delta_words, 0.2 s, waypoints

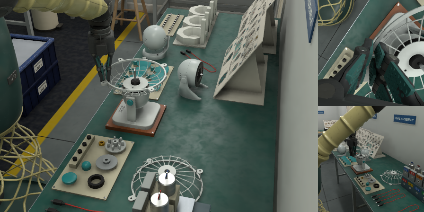R -184 656 1128, 0 100 1, 99 0 12, 6. Base. Camera 844, 0 57 82, 100 1 0

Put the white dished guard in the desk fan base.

R right 1 down 3 tipaway 0 close 6
